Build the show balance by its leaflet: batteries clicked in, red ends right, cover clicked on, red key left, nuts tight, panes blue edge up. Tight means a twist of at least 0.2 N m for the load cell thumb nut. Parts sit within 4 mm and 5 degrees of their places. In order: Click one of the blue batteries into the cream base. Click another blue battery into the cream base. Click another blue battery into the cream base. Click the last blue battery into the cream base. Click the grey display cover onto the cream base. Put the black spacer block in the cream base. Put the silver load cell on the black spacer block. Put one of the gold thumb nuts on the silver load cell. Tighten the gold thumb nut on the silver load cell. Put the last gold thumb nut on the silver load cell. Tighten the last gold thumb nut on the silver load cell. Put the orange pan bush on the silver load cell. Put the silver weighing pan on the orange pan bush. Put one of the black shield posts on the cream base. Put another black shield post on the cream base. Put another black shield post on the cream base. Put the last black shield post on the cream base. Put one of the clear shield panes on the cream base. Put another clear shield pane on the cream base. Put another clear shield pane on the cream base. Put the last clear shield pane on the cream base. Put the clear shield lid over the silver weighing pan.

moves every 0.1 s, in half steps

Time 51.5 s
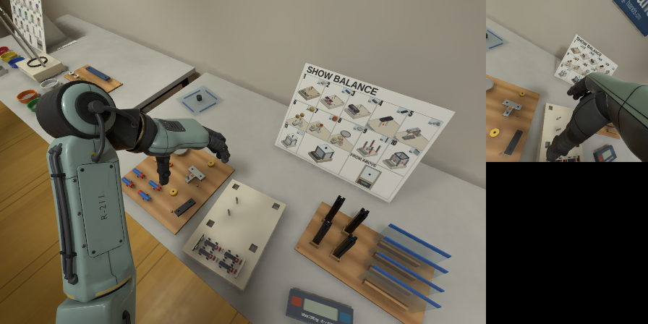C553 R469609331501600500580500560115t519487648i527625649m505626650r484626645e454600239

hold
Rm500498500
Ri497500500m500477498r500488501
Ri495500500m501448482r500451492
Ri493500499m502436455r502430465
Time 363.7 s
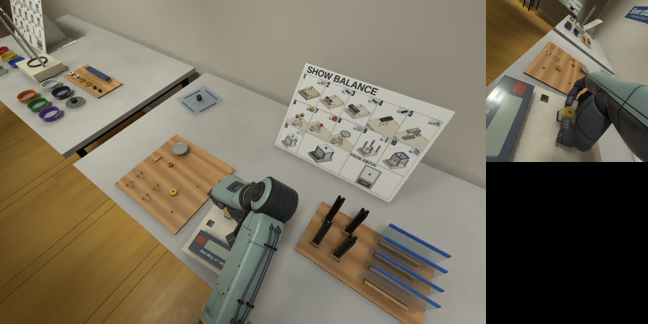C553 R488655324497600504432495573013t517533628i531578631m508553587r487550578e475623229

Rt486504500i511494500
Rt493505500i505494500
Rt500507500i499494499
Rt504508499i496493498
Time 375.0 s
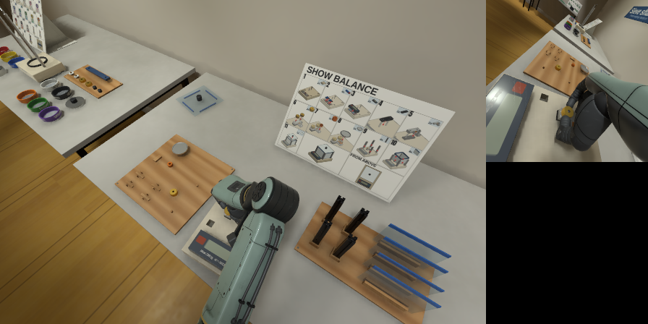C553 R488655324497600504432495573010t523535629i524576632m508553587r487550578e476623230

Rt499497499i501503499
Rt493499500i507501500
Rt486502500i512497500
Rt485504500i514495500
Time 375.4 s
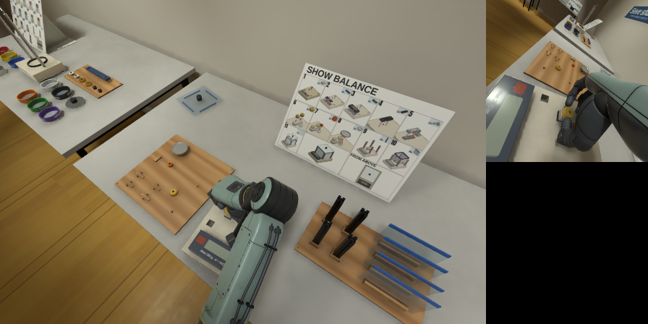C553 R488655324497600504432495573013t517533628i530578631m508553587r487550578e475623229

Rt490505500i508494500
Rt498506500i502494500
Rt503507499i497493498
Rt505507499i496493498
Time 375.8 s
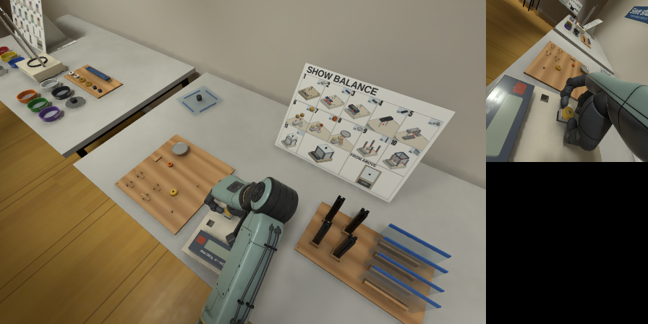C553 R488655324497600504432495573004t508539628i538571631m508553587r487550578e475623229

Rt505504499
Rt505503499i497498499
Rt506502499i495499499
Rt507501499i494499499
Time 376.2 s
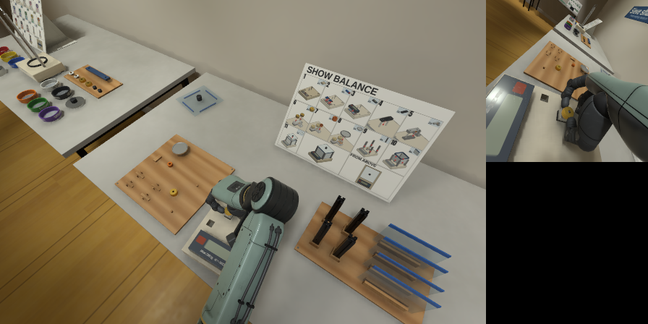C553 R488655324497600504432495573003t511539628i535570631m508553587r487550578e475623229

Rt509501498i494499498
Rt509502498i494498498
Rt509502498i494497498
Rt508502498
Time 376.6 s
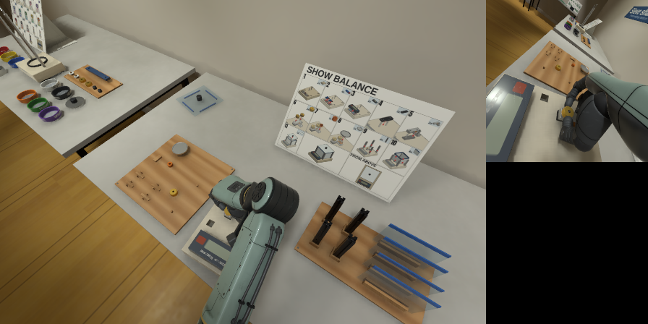C553 R488655324497600504432495573007t519537629i527574631m508553587r487550578e475623229

Rt506503498
Rt503498499i499501499
Rt502496499i499504499
Rt500496499i499505499
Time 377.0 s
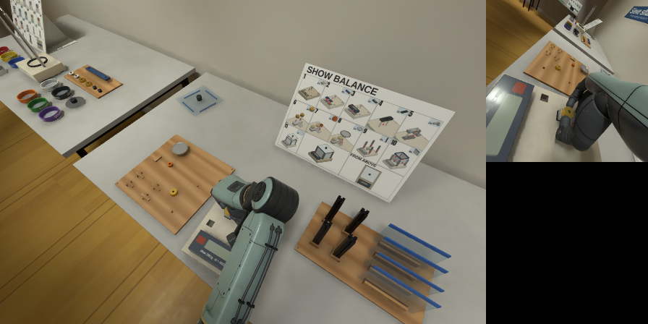C553 R488655324497600504432495573011t524534628i524576631m508553587r487550578e475623230

Rt495498500i504503500
Rt488501500i510499500
Rt485504500i514495500
Rt488505500i510494500
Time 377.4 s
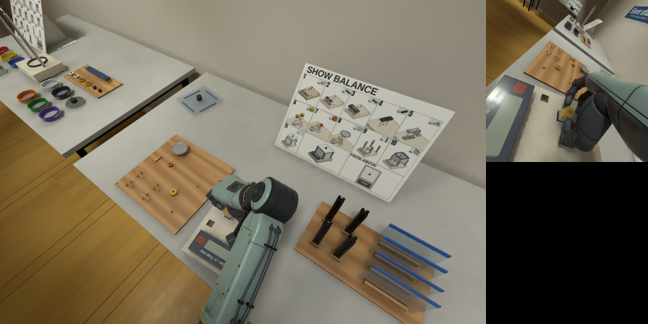C553 R488655324497600504432495573012t513534628i534577631m508553587r487550578e475623229

Rt495505500i504494500
Rt501506499i498493499
Rt504507499i496493498
Rt505505500
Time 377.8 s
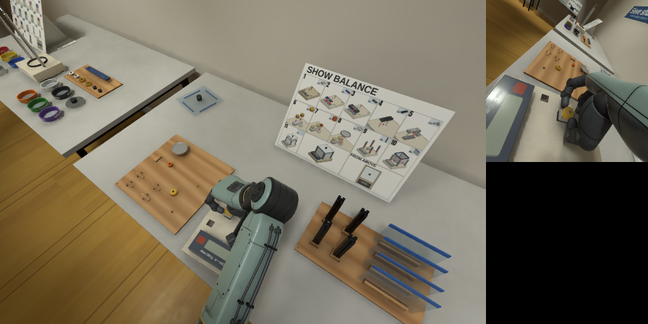C553 R488655324497600504432495573002t509540628i536569630m508553587r487550578e475623229

Ri497497499
Rt505502499i496498499
Rt507501499i495498499
Rt508501498i494499498
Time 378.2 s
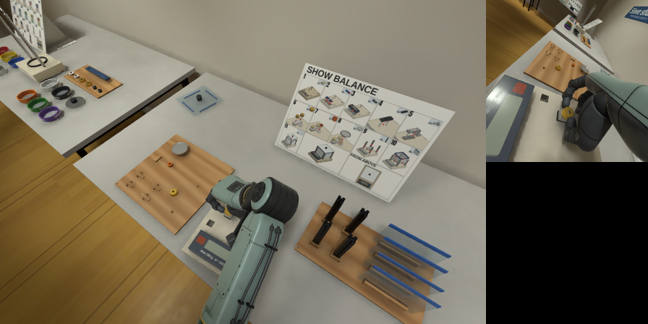C553 R488655324497600504432495573003t510540628i534570631m508553587r487550578e475623229

Rt509502498i494498498
Rt509502498i494498498
Rt509502498i495496498
Rt508503498
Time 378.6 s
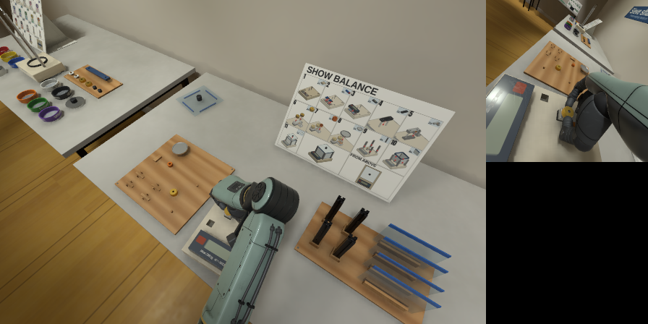C553 R488655324497600504432495573008t520537629i525575631m508553587r487550578e475623229

Rt504498500i498500500
Rt502497499i499503499
Rt501496499i499504499
Rt498498499i502503499
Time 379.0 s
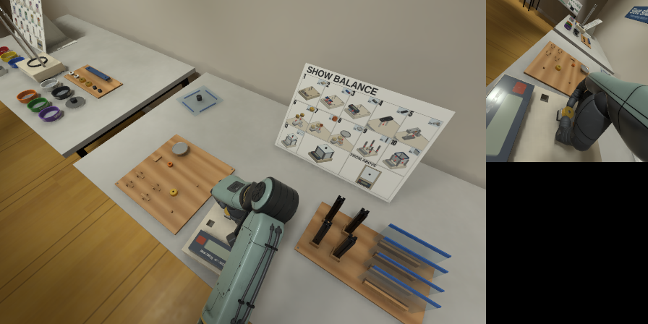C553 R488655324497600504432495573013t524533628i523578630m508553587r487550578e475623229

Rt491500500i508500500
Rt486502500i514496500
Rt486504500i513494500
Rt492505500i507494500
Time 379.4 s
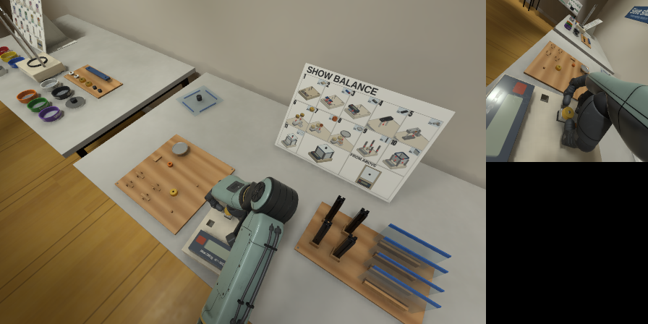C553 R488655324497600504432495573010t510535628i537575631m508553587r487550578e475623229

Rt499506500i500494500
Rt504507499i496493499
Rt505507499i496493498
Rt505504500i497496499
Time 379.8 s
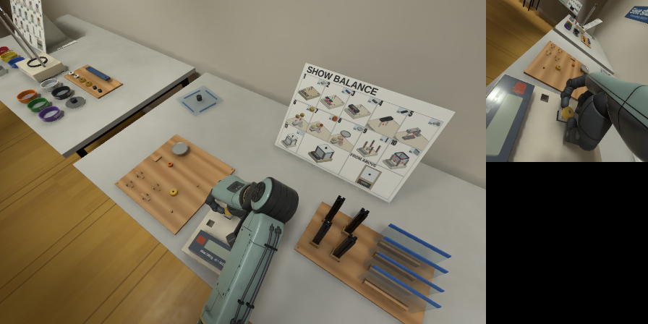C553 R488655324497600504432495573001t509540628i536569630m508553587r487550578e475623229

Rt505503499i497498499
Rt506502499i495499499
Rt507501498i494499498
Rt509502498i494499498
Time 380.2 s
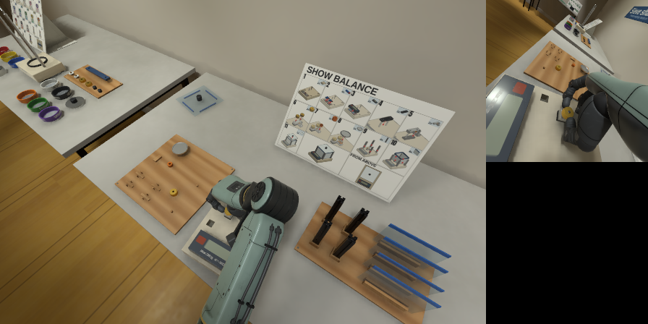C553 R488655324497600504432495573005t512538629i532571631m508553587r487550578e475623229

Rt509502498i494498498
Rt509502498i494497498
Rt508503498
Rt506503498
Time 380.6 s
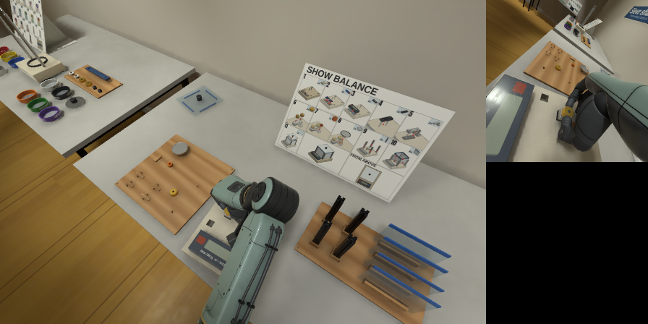C553 R488655324497600504432495573008t521537629i525574631m508553587r487550578e475623229

Rt503497499i499502499
Rt502496499i499505499
R498500499t499497500i500504500
Rt493499500i505502500
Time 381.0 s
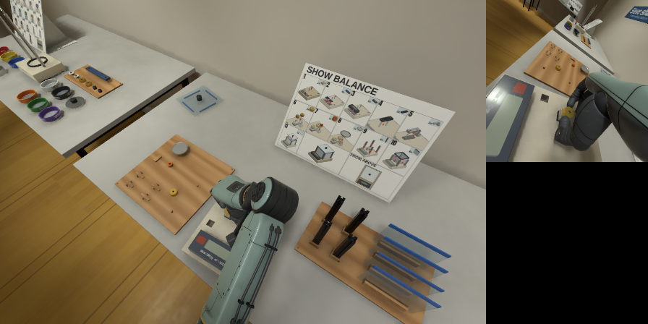C553 R488655324497600504432495573014t524533628i523578630m508553587r487550578e475623229

Rt487501500i512498500
Rt485503500i514495500
Rt489505500i509494500
Rt496506500i502494500
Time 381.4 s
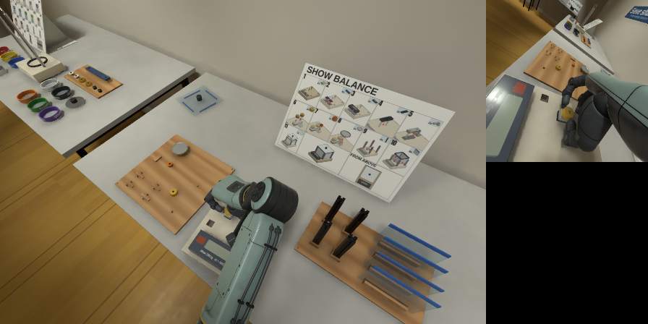C553 R488655324497600504432495573009t508536628i538574631m508553587r487550578e475623229

Rt502507500i498493499
Rt505507499i496493498
Rt505504499
Rt505503499i497497499
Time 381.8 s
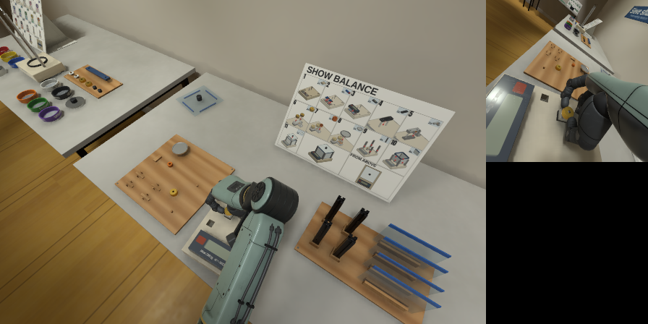C553 R488655324497600504432495573001t509541628i536569630m508553587r487550578e475623229

Rt506502499i496498499
Rt507501498i495499498
Rt508501498i494499498
Rt509502498i493498498
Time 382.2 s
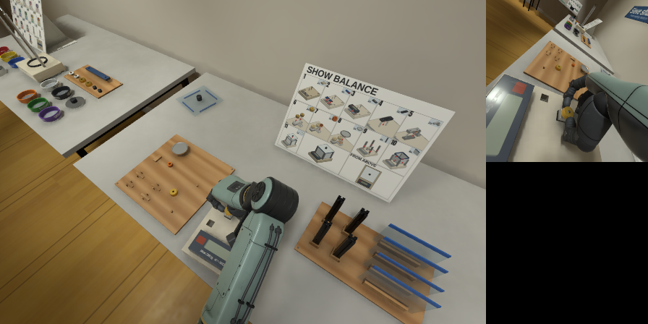C553 R488655324497600504432495573005t513539628i532572631m508553587r487550578e475623230

Rt510502498i494497498
Rt509502498i495496498
Rt507503498
Rt503498499i498500499
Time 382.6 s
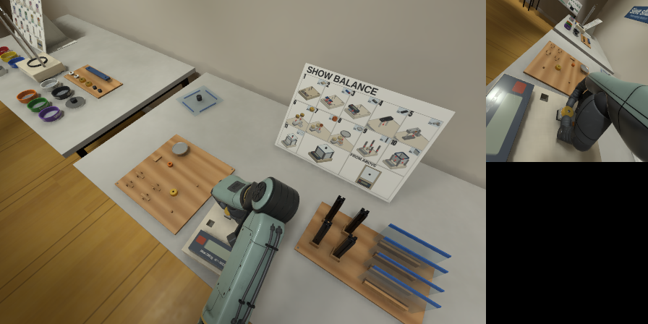C553 R489655324497600504432495573008t523537629i524575631m508553587r487550578e476623230

Rt502497499i499503499
Rt501496499i500504499
Rt497498500i504503500
R500500500t490500500i510500500
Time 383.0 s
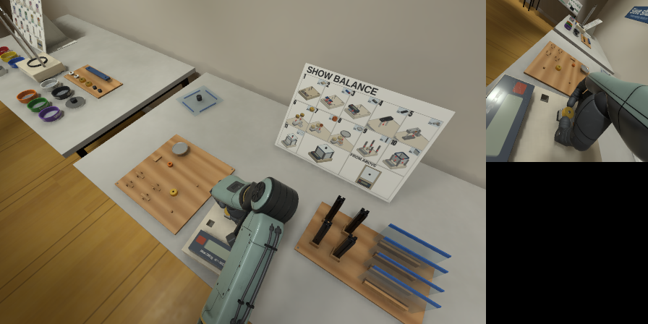C553 R488655324497600504432495573014t523532628i524579630m508553587r487550578e475623229

Rt485503500i513496500
Rt486504500i511494500
Rt493505500i505494500
Rt500507499i499493499
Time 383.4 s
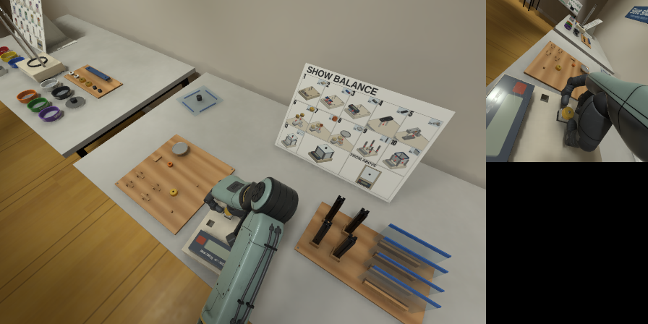C553 R488656324497600504432495573008t507536628i538573631m508553587r487550578e475623229

Rt504508499i496493498
Rt505505500i496494499
Ri497497499
Rt506502499i497498499
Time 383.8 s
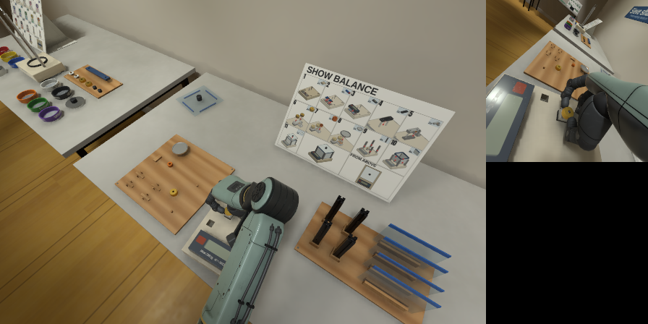C553 R488655324497600504432495573002t509540629i536569631m508553587r487550578e475623229

Rt507502498i496498498
Rt508501498i494499498
Rt509502498i494499498
Rt509502498i493498498
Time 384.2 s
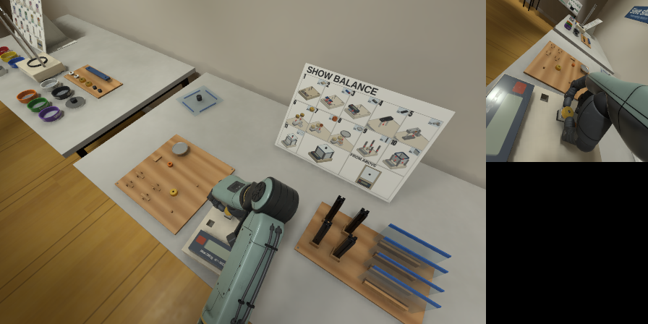C553 R488655324497600504432495573006t515538629i530573631m508553587r487550578e475623229

Rt508502498i494496498
Rt507502498
Rt504498500i498500500
Rt503497500i500503500
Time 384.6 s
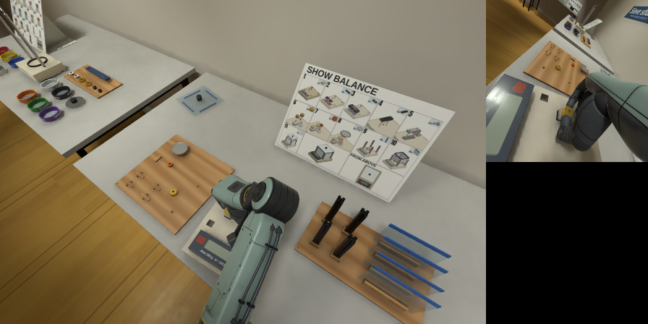C553 R488655324497600504432495573009t523536629i524575631m508553587r487550578e476623230

Rt502496500i500505500
Rt499497499i501503499
Rt492499500i506501500
Rt486502500i512497500
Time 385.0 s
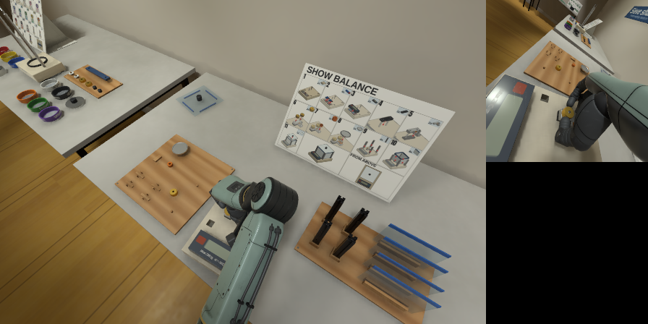C553 R488656324497600504432495573014t522532628i526579631m508553587r487550578e475623229

Rt485504500i513494500
Rt490505500i508494500
Rt498506499i502494499
Rt503507499i497493499
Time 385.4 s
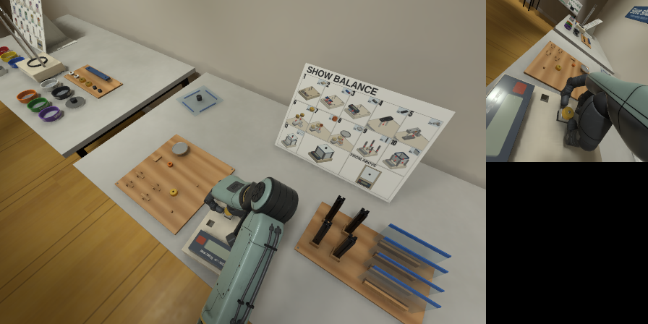C553 R488656324497600504432495573006t507538628i538572631m508553587r487550578e475623229

Rt505507499i496493498
Rt505504500i497496499
Rt505503499i497498498
Rt506502499i496498499
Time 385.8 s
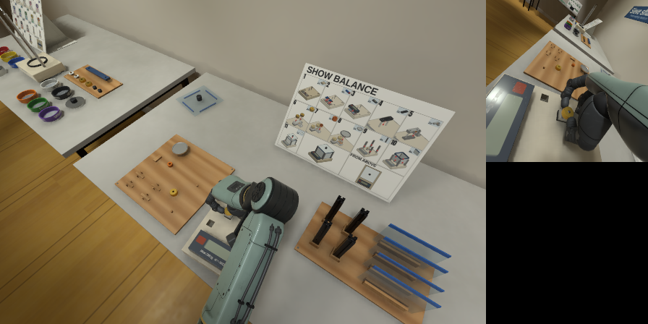C553 R488655324497600504432495573002t510540629i536569631m508553587r487550578e475623229

Rt507501498i494499498
Rt509501498i494499498
Rt509502498i493498498
Rt509502498i494497498
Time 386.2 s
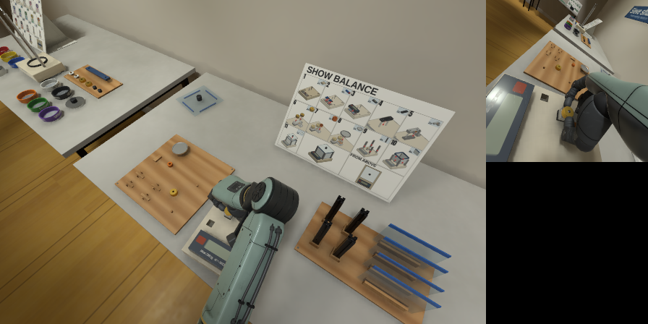C553 R488656324497600504432495573006t515538628i530573631m508553587r487550578e475623229

Rt508502498
Rt507503498i498495498
Rt504498499i499501499
Rt502496499i499504499
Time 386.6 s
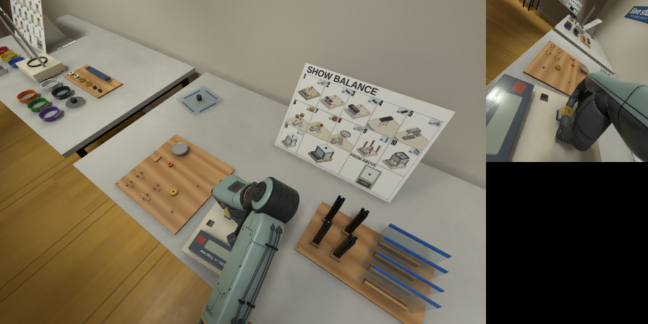C553 R489656324497600504432495573009t523536629i524575631m508553587r487550578e476623230

Rt500496500
Rt495498500i505502500
Rt488501500i510498500
Rt485504500i514495500
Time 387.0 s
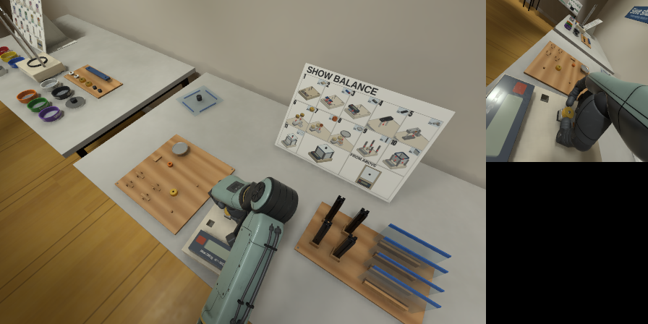C553 R488656324497600504432495573014t519533628i529579631m508553587r487550578e475623229

Rt488505500i510494500
Rt495505500i504494500
Rt501506499i499493499
Rt504507499i496493499
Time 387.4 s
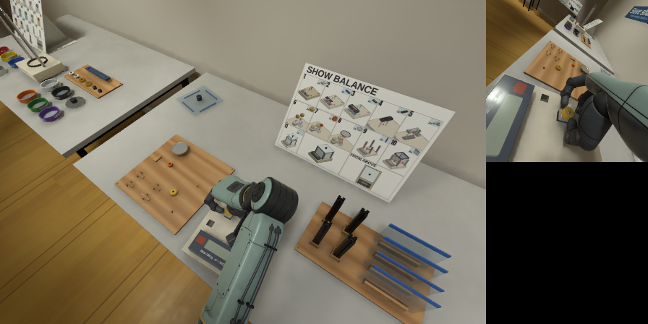C553 R488656324497600504432495573004t508539628i538571630m508553587r487550578e475623229

Rt505505499i496495499
hold
Rt505502499i496498498
Rt507502499i496499498
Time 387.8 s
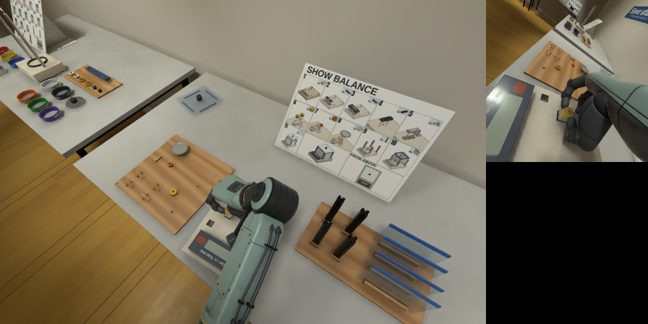C553 R488655324497600504432495573002t510540628i535569631m508553587r487550578e475623229

Rt508501499i494499498
Rt509502498i494499498
Rt509502498i493498498
Rt508502498i494496498
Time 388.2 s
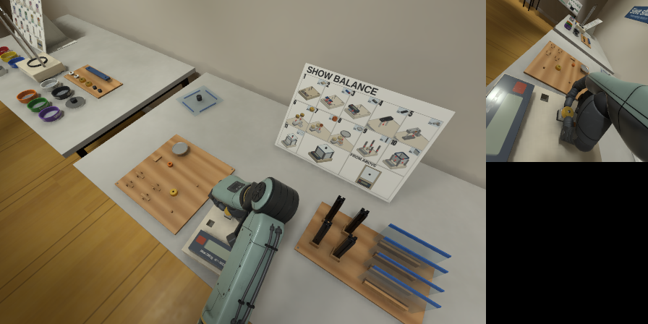C553 R488655324497600504432495573007t517538629i529574631m508553587r487550578e475623229

Rt507503498
Rt504498500i499500500
Rt503497499i500503499
Rt502496499i500505499
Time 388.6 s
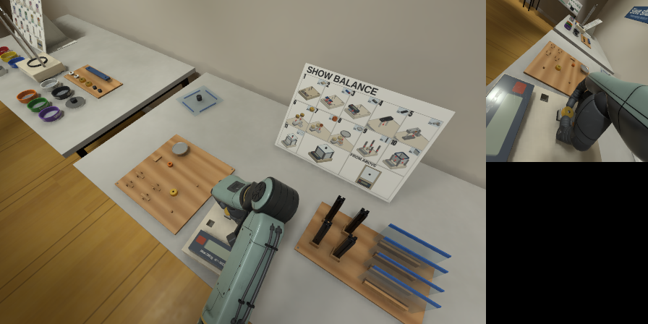C553 R488656324497600504432495573010t523535629i524576631m508553587r487550578e475623230

Rt498498499i502503499
Rt491500500i508501500
Rt486502500i513496500
Rt485504500i512494500
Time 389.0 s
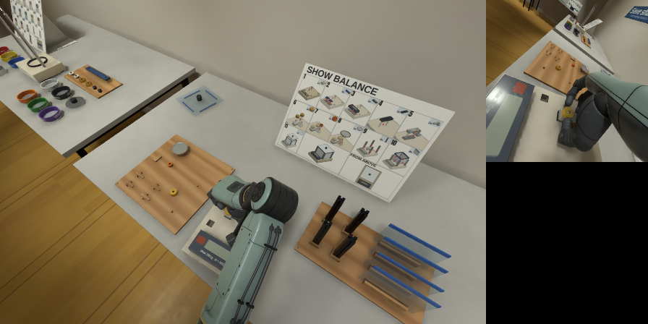C553 R488656324497600504432495573013t518533628i529579630m508553587r487550578e475623229

Rt491505500i506494500
Rt498506500i500494500
Rt504507499i497493499
Rt505507499i496493499
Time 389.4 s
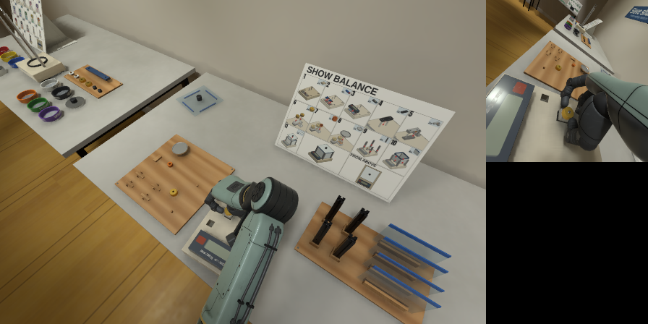C553 R488656324497600504432495573002t508540628i537570630m508553587r487550578e475623229

Rt505504500i497496499
Rt505502499i496498498
Rt507501499i496498498
Rt508501498i495499498
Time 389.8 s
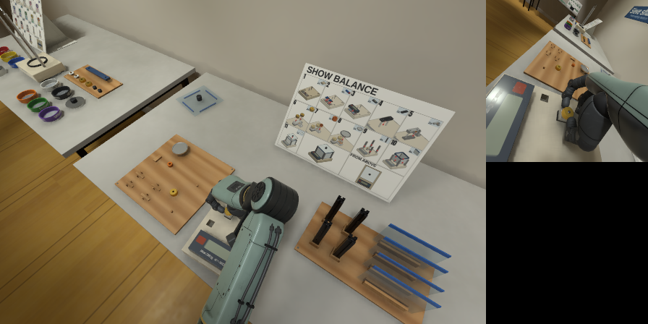C553 R488655324497600504432495573003t511540628i534570631m508553587r487550578e475623229

Rt509501498i494499498
Rt509502498i493498498
Rt510502498i494497498
Rt509502498i496496498
